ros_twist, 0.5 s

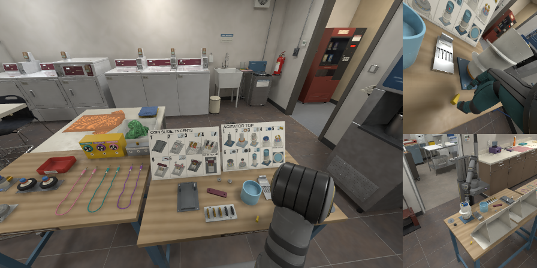R 350 -294 52, 0 0 -100, 72 -70 0, 20, tips 13 17 105, 13 62 106, 5 36 62. Base. Camera 28 149 718, 82 -9 -56, -11 -99 0

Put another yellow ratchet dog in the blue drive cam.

twist: {linear: {x: 0.002, y: 0.002, z: -0.032}, angular: {x: 0.00, y: 0.00, z: 0.00}}
gripper: {position: 0.020}
thumb: {thumb_x: 0.000, thumb_y: 0.000, thumb_z: 0.000}
index: {index_x: 0.000, index_y: 0.000, index_z: 0.000}
middle: {middle_x: 0.000, middle_y: 0.000, middle_z: 0.000}
cmd_vel: {linear: {x: 0.000, y: 0.000}, angular: {z: 0.000}}
